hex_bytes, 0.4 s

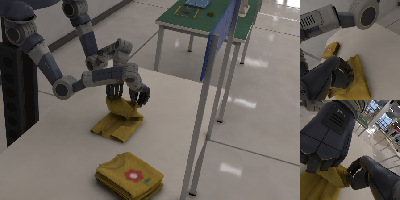R 33 932 1572, 0 100 0, 42 0 91, 0, tips 17 42 122, 22 57 125, 4 56 125, -13 50 122, -28 52 109. L -81 930 1613, 0 100 0, 18 0 98, 0, tips 16 -44 122, 22 -57 126, 4 -56 125, -13 -51 121, -27 -53 109. Base. Camera 1051, 5 50 86, 99 -11 0

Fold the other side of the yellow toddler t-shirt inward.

7D459C9A8800800800FFF80080080080080080080080080080080080080080080086059D9B5800800800FFF800800800800800800800800800800800800800800800800800800
